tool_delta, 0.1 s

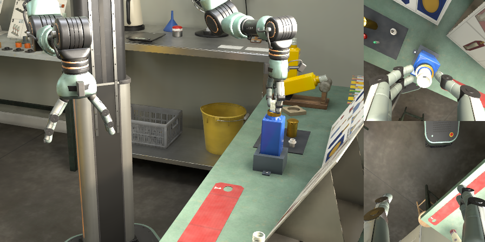R -238 436 1086, 0 100 0, 91 0 42, 126, tips 0 -75 146, 12 74 147, -12 74 147. L 289 482 1428, 2 100 2, 6 2 -100, 41, tips 0 29 145, 12 -29 146, -12 -29 146. Base. Camera 690, 0 35 94, 100 -1 0

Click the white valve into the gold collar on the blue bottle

R500500500500500500500 L524486498500500494510t500505500i500495500m500495501 B500500500
